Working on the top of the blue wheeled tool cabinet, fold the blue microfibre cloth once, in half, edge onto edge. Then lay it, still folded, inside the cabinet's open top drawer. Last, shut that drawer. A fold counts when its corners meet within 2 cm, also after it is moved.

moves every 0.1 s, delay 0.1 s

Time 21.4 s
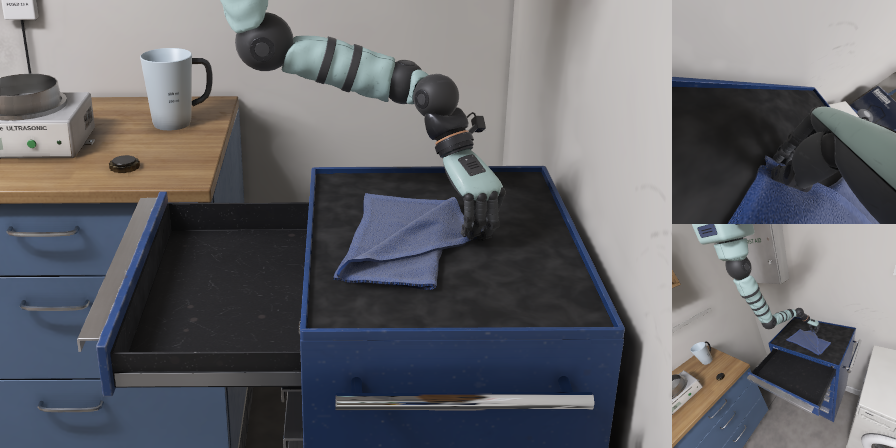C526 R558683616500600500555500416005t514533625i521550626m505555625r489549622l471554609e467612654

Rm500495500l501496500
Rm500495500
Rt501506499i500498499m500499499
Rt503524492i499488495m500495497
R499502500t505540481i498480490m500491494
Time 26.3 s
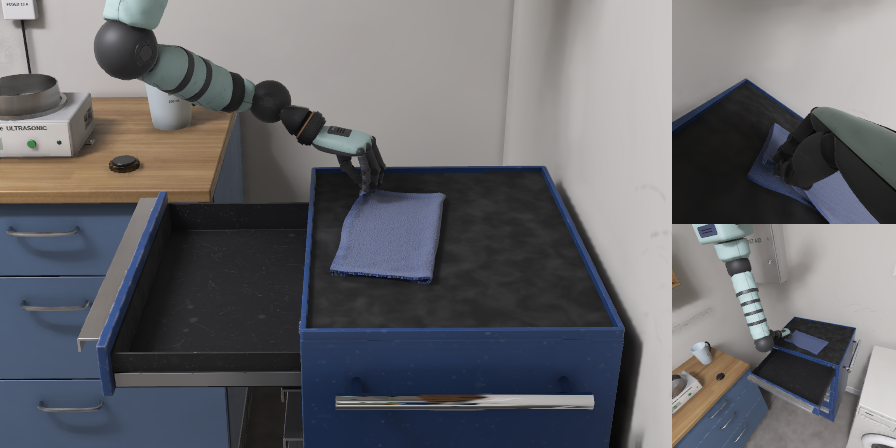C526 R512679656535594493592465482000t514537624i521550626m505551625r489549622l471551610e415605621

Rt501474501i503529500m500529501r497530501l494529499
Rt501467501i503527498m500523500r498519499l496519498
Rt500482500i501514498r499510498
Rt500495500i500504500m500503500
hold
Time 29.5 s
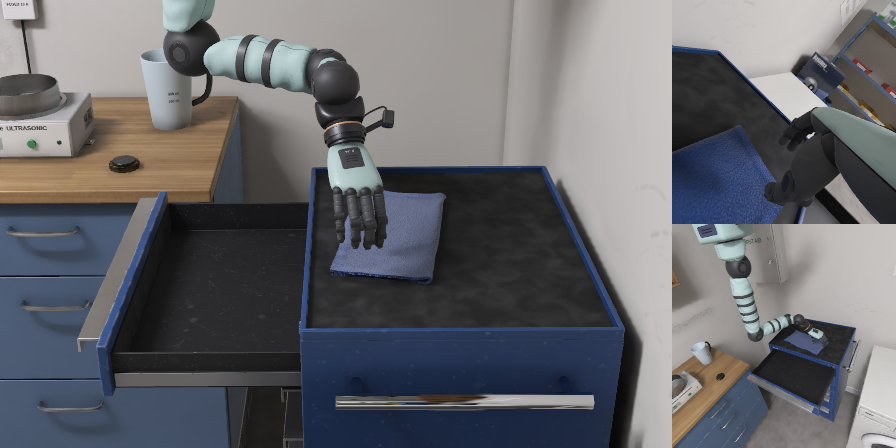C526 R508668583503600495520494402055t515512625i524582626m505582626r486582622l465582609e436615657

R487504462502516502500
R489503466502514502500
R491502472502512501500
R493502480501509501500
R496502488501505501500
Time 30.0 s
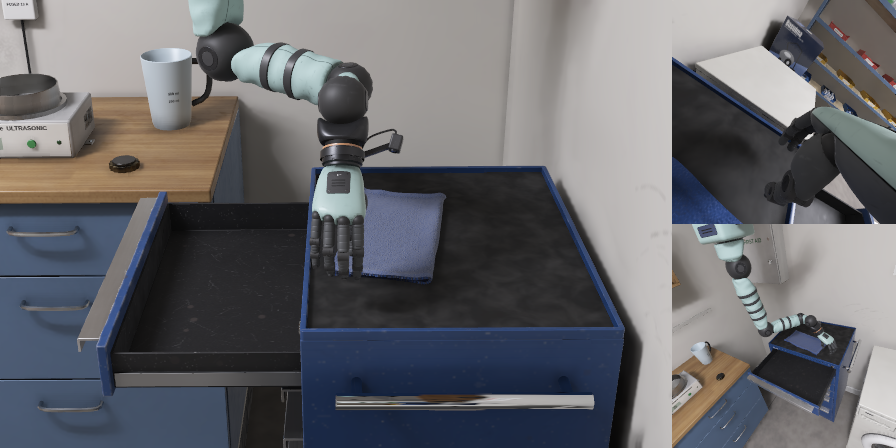C526 R502670565500600499494499400055t515512625i524582626m505582626r486582622l465582609e451615649

R498501493501503500500
hold
hold
hold
B498501500
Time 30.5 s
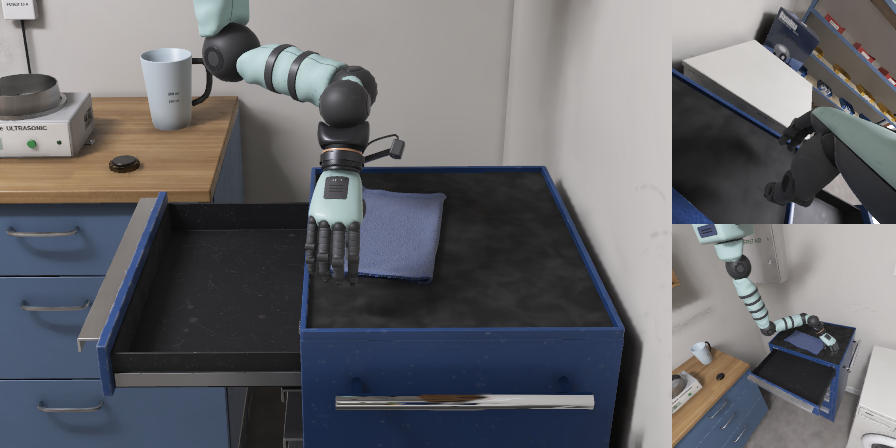C526 R502671563500600500490500401055t515512625i524582626m505582626r486582622l465582609e454614646

B492502500
B482505500
B471508500
B461511499
B453514499
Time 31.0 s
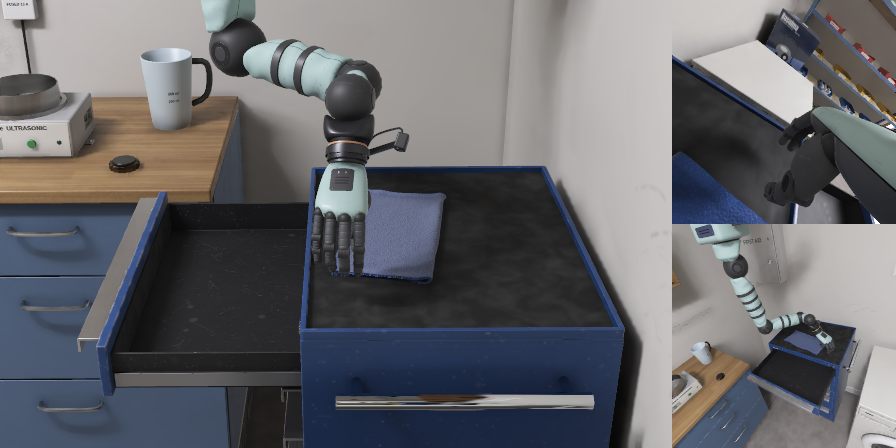C526 R504671570500600500490500401055t515512625i524582626m505582626r486582622l465582609e456614653

B447516499
B442517500
B439517500
B437518499
B436518499
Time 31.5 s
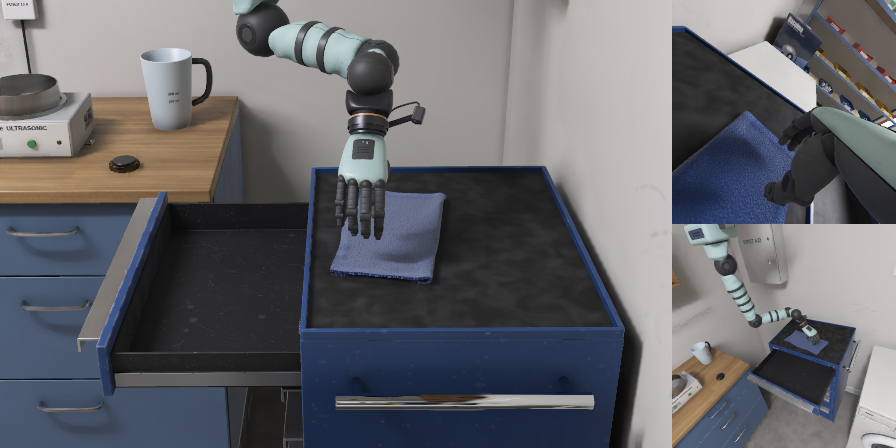C526 R513671603500600500490500401055t515512625i524582626m505582626r486582622l465582609e465614683

B438518499
B441517499
B447516499
B453514500
B461511500
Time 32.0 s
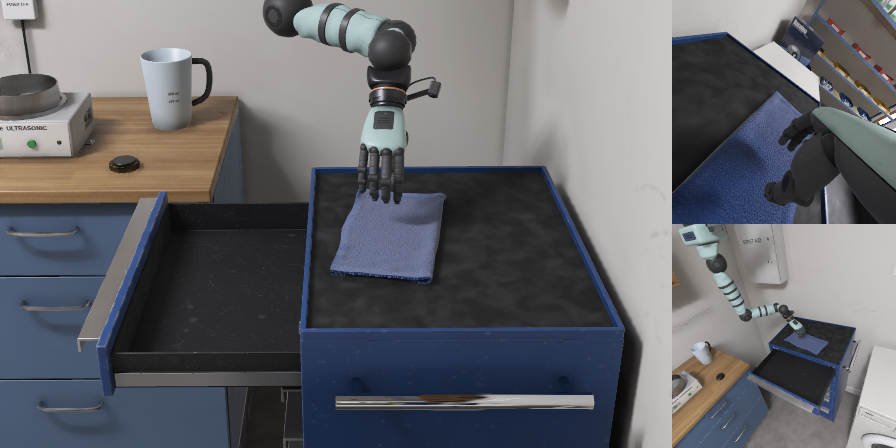C526 R522671635500600500489500401055t515512625i524582626m505582626r486582622l465582609e474614716

B470508500
B484506499
hold
hold
hold
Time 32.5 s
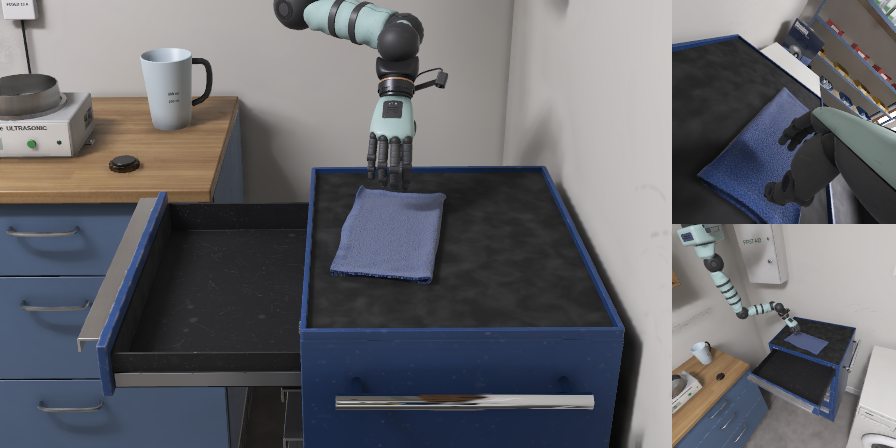C526 R526671645500600500489500401055t515512625i524582626m505582626r486582622l465582609e479614729

hold
hold
R500505501500503500500
R501512501500505500500
R501516501500507500500
R501519501500509500500
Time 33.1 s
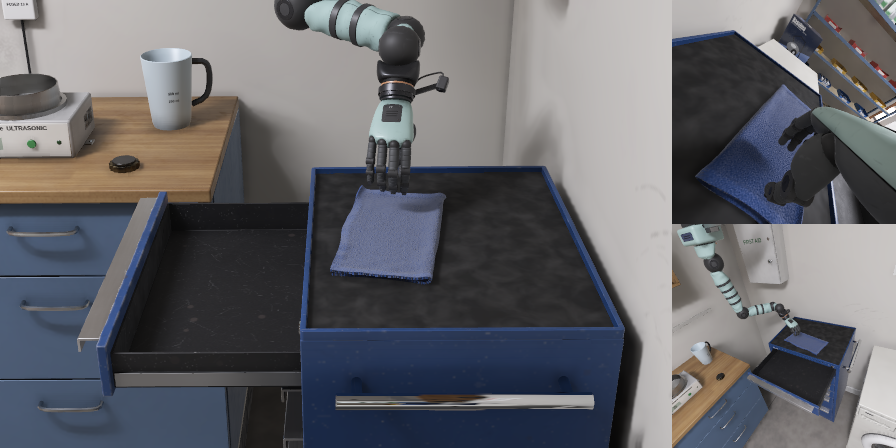C526 R526672645500600500486500401055t515512625i524582626m505582626r486582622l465582609e480614729

R501518501500506500500
R501514500
R499511501
R500509501
hold
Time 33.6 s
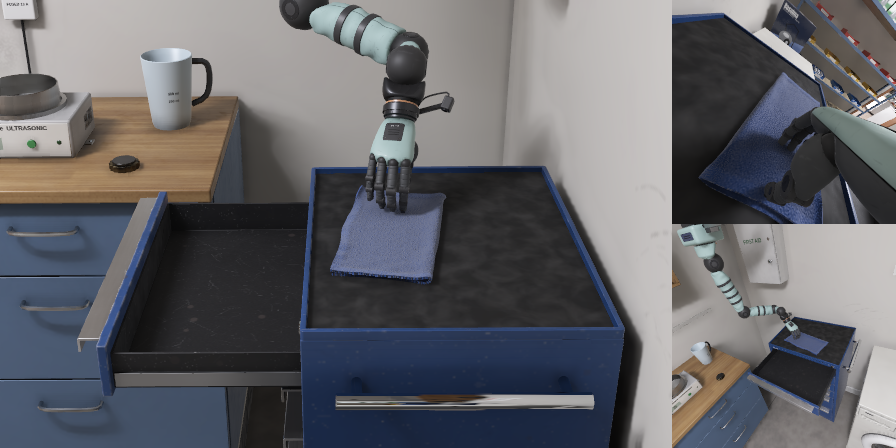C526 R526682646500600500477500403055t515512625i524582626m505582626r486582622l465582609e482614727

R500502500
R500502500500500500500
hold
Rt500502500i500498500m500498500r500498500l500498500
Rt500505500i500495500m500495500r500495500l501495500
Rm500495500
Rt500505500i499495500m500495500r500495500l501495500
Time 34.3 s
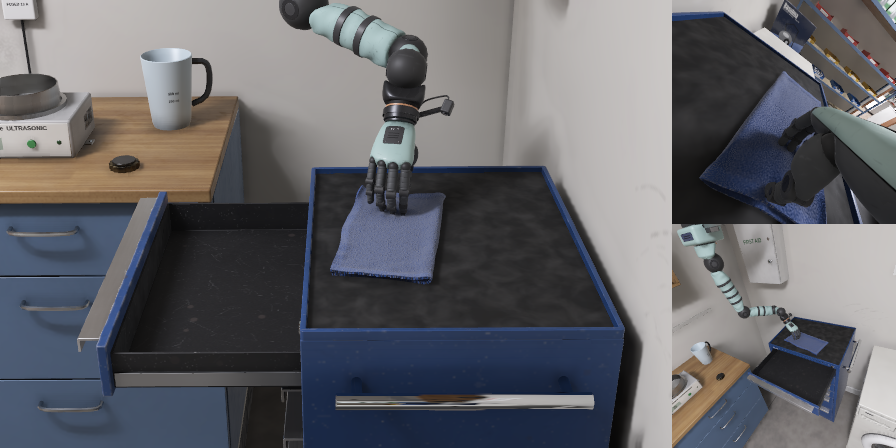C526 R526683646500600500477500403053t515512624i523580626m505580625r486580622l465580609e482614727

Rt500505500i499494500m500495500r500495500l501495500
Ri499494500m500495500r500495500l501495500
Rt500505500i499493500m500495500r500495500l501495500
Rt501505500i499493500m500495500r500495500l501495500
Rt501505500i499493499m500495500r500495500l501495500
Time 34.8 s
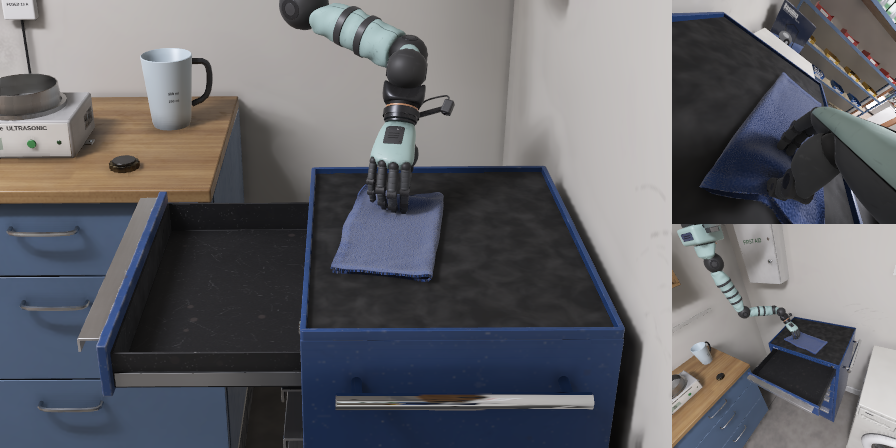C526 R527683646500600500477500403040t514518625i523572626m505573625r487572622l467572609e482614727

Rt500505500i499492499m500495500r500495500l501495500
Rt500505500i499493500m500495500r500495500l501495500
Rt500506500m500495500r500495500l501495500
Rt500506500i499494500m500495500r500495500l501495500
Rt500507499i499492499m500495500r500495500l501495500
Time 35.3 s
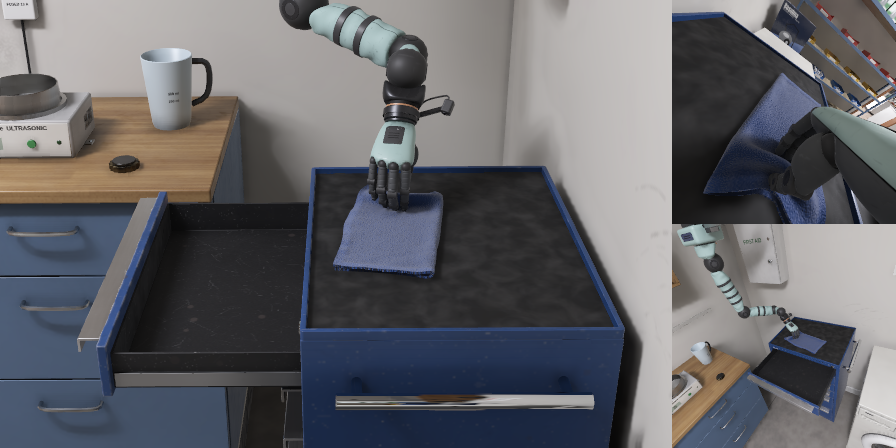C526 R527683646500600500477500403025t515524625i522563626m505565625r488564622l468564609e482614727

Rt500507499i499492499m500495500r500495500l501495500
Ri499493499m500495500r500495500l501495500
Rt500505500i499494499m500495500r500495500l501495500
Rt501505500i499493499m500495500r500495500l501495500
Rt501506500m500495500r500495500l501494500
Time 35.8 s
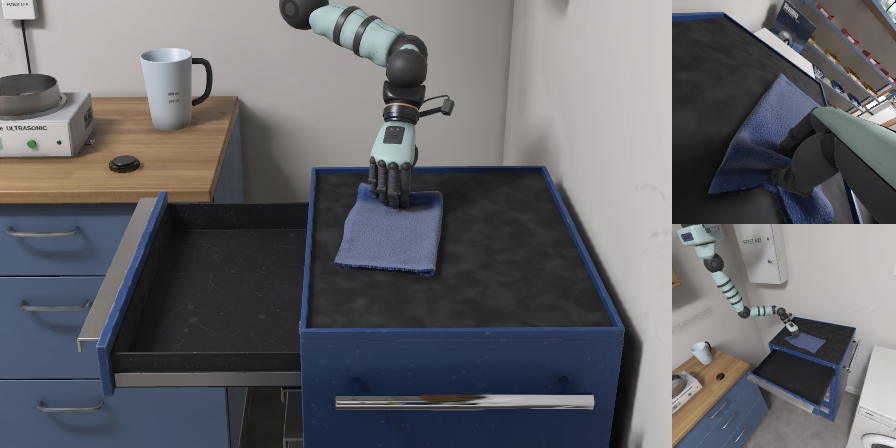C526 R527683646500600500477500403012t514530625i521555626m505558625r488556622l470556609e482614727

Rt501502500i499493499m500494500r500495500l501494500
Ri500497499m500494499r500495500
R499502502m500493499r500495500
Rt501507499i500497499m500497499
Rt501518496i499491497m500496498
